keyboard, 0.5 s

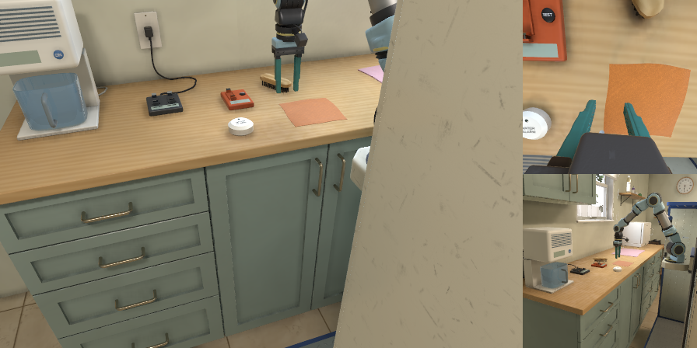R 69 399 1004, 1 100 -1, 97 0 25, 41. Camera 1375, -1 57 82, 100 1 0

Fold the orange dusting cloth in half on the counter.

> d3 f6 w1
